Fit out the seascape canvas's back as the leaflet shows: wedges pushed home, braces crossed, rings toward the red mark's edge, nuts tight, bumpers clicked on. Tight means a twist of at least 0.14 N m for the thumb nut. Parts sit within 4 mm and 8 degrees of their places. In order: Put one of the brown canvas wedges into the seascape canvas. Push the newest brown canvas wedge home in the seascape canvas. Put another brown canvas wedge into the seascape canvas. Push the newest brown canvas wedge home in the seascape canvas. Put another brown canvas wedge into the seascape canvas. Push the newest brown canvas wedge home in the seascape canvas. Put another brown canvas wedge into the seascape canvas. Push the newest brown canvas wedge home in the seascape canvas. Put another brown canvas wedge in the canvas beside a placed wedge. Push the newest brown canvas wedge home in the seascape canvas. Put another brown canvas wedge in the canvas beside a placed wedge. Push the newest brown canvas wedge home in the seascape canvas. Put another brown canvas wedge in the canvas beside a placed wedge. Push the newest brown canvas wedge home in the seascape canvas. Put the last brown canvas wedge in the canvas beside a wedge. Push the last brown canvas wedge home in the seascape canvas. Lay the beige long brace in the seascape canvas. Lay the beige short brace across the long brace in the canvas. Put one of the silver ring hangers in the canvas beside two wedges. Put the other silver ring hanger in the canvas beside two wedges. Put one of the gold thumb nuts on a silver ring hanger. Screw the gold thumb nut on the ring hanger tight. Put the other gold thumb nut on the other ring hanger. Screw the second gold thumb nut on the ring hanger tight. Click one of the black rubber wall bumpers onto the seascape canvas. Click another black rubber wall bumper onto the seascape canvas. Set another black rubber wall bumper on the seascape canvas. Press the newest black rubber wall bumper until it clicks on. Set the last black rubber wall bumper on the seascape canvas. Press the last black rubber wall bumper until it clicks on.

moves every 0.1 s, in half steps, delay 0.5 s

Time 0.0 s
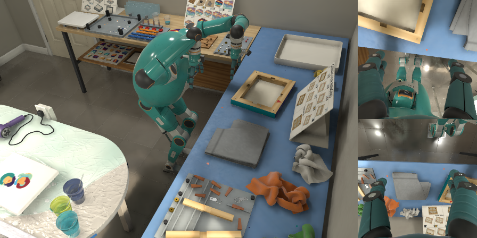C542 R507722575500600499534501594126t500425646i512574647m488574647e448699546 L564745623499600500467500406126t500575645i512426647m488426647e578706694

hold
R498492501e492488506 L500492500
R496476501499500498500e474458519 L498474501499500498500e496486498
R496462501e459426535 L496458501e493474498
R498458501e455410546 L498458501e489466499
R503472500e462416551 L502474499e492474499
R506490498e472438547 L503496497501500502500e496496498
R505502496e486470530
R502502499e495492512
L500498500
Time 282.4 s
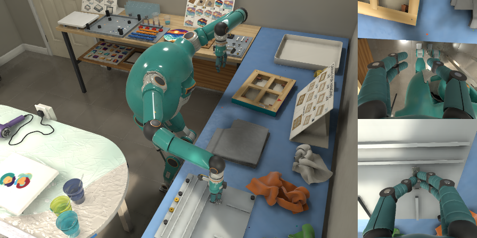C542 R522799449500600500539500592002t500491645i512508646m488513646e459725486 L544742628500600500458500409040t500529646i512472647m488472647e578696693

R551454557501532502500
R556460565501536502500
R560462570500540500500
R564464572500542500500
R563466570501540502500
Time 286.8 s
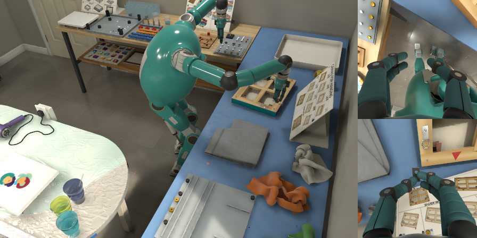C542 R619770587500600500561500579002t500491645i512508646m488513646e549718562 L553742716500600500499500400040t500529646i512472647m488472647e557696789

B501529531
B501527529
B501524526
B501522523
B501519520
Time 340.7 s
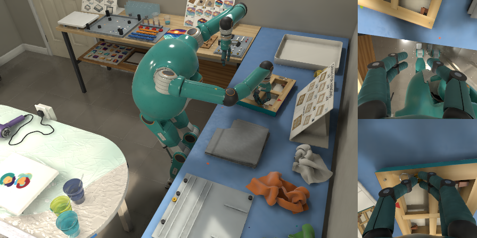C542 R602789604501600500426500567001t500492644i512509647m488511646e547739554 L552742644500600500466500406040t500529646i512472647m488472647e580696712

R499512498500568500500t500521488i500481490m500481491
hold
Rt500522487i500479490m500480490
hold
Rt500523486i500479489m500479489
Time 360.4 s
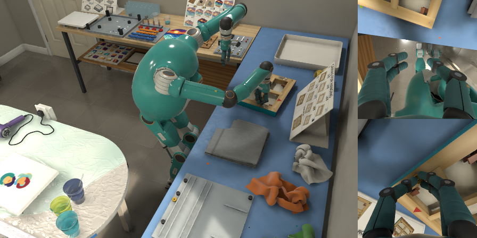C542 R601790603500600500471500596002t500492644i512509647m488513646e547743555 L552742644500600500466500406040t500529646i512472647m488472647e580696712

Rt500512494i500488495m500489496
hold
Rt500513493i500488494m500488495
Rt500508496i500493496m500492497
R503510497t500498500i500502499m500499500
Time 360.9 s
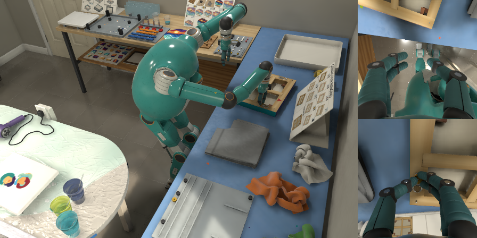C542 R601790604500600499546500589001t500492644i512509647m488512646e546746556 L552742644500600500466500406040t500529646i512472647m488472647e580696712

R503506497t500491502i500509500m500505501
R503502497500494500500t500489502i500510501m500506501
R502500496500456500500t500488502i500510501m500507501
R502502496501414502500t500490502i500504500m500503500
R503500500501398502500t500497501i500501500
R503500500501394502500t500501500
R503500500501392502500i500499500
R503500500501394502500t500502499
R501500502501394502500
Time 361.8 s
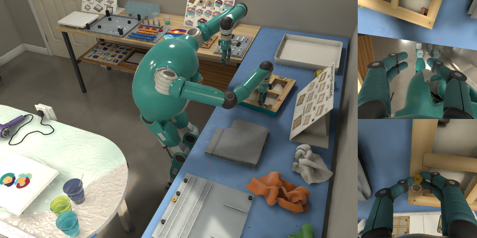C542 R602790604500600499533500594017t500482645i512517647m488517647e546745556 L553742644500600500466500406040t500529646i512472647m488472647e580696712

R501500502501394502500t500501500
R500500503500394500500
R500500503500392500500e500496500
R501500502501392502500
R500500500500394503500
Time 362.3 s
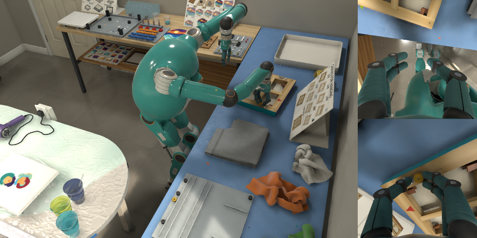C542 R602790604500600500438500578020t500480646i512518647m488518646e547741555 L553742644500600500466500406040t500529646i512472647m488472647e580696712

R498500501498392501500
R498500501501392502500
R498502501501394502500
R498502501501400502500
R498500501501438502500
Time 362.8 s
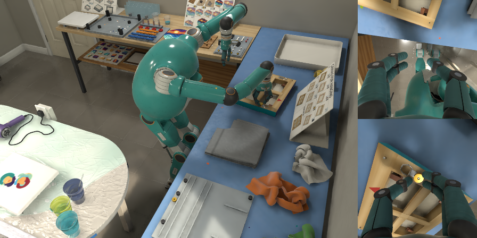C542 R602790604500600500401500488019t500481646i512518647m488518646e547738555 L553742644500600500466500406040t500529646i512472647m488472647e580696712

R500500500500478500500
hold
hold
Rt500504500i500496500m500496500
R501500502t500505500i500495500m500495500
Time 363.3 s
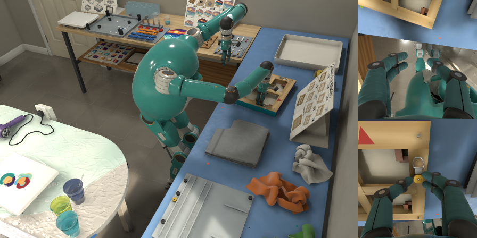C542 R602790605500600500457500410019t500481646i512518647m488518646e547735554 L553742644500600500466500406040t500529646i512472647m488472647e580696712

Rt500505500i500495500
Rt500505500i500495500m500495500
Rt500503500i500495500m500500499
R500500500t500500499i500495500
Ri500494500m500501500
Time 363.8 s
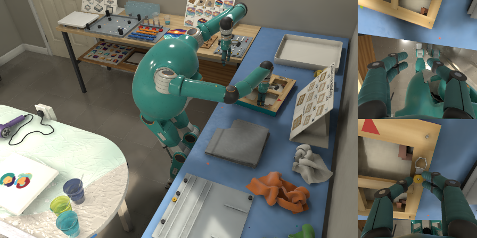C542 R602790605500600500466500406016t500483646i512516647m488516647e547735554 L553742644500600500466500406040t500529646i512472647m488472647e580696712

Ri500494499
R500504500t500506498i500495497m500497499
R498508501500508500500t500508498i500495497m500495498
R500508503500546500500t500506499i500496498m500497499
R500510500500584500500t500504499
R500510500500602500500m500497499
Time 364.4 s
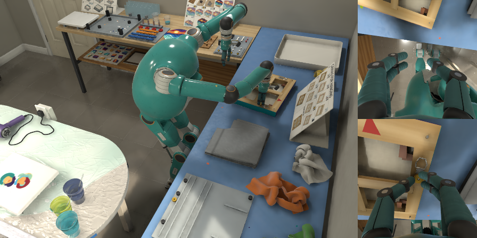C542 R602790605500600500466500406009t500486645i512509648m488515646e548735554 L553742644500600500466500406040t500529646i512472647m488472647e580696712

R498510501500606500500e497520503
R498510501500608500500
R498510501500606500500
R500510503499598498500
R500510503499590498500
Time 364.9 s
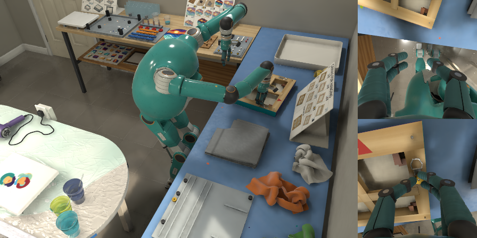C542 R602790604500600500430500429004t500490644i512509646m488514646e547736554 L552742644500600500466500406040t500529646i512472647m488472647e580696712

R500512503502580499500
R501512504502568499500
R501510504500556500500
R502510506500544500500
R504510505502526499500
